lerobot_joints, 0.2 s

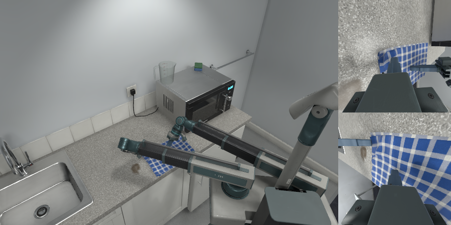R joints -60 182 183 36 -82 13, 332 590 940, -43 41 -80, 56 -58 -59, 0. L joints 78 128 128 37 -107 -27, 311 715 950, 51 -41 -76, 52 -56 65, 0. Torso joints 643. Camera -704 448 2107, 78 9 -62, 12 -99 0
{"right_j1.pos": -59.9, "right_j2.pos": 181.7, "right_j3.pos": 182.7, "right_j4.pos": 35.7, "right_j5.pos": -82.1, "right_j6.pos": 12.7, "right_grip.pos": 0, "left_j1.pos": 77.6, "left_j2.pos": 127.8, "left_j3.pos": 128.2, "left_j4.pos": 37.5, "left_j5.pos": -106.9, "left_j6.pos": -27.3, "left_grip.pos": 0, "t1.pos": 643.3}

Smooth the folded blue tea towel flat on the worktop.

{"right_j1.pos": -62.4, "right_j2.pos": 180.8, "right_j3.pos": 181.8, "right_j4.pos": 35.9, "right_j5.pos": -80.3, "right_j6.pos": 14.6, "right_grip.pos": 0, "left_j1.pos": 77.3, "left_j2.pos": 126.1, "left_j3.pos": 126.5, "left_j4.pos": 36.5, "left_j5.pos": -106.6, "left_j6.pos": -27.1, "left_grip.pos": 0, "t1.pos": 643.5}
